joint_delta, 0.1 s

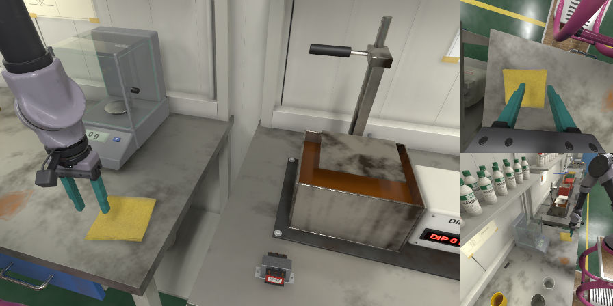R joints 26 37 1 139 -8 5 -30, 548 -250 87, 0 0 -100, -17 99 0, 46. Camera 219 -650 556, 76 22 -61, 28 -96 0

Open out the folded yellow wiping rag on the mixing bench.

R523528495499491462491500
